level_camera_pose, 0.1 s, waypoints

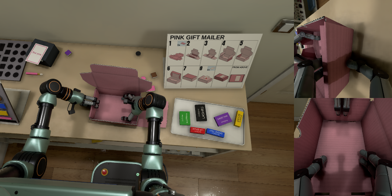R -113 980 304, -63 77 12, 7 -9 99, 82, tips 0 -49 145, 12 49 147, -12 50 147. L -261 976 317, 64 76 -9, -75 65 11, 14, tips 0 16 130, 12 -15 133, -12 -15 132. Base. Camera 1004, 0 94 34, 100 0 0
R472745326437577512507491599082t500500500i500500500m500500500 L435744329564576491425565511014t500500500i500500500m500500500 B500500500

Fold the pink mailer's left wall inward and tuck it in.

R472746326438577513507489599067t500506501 L435743329564576491425565511000t500496498i500503496m500503498 B500499500
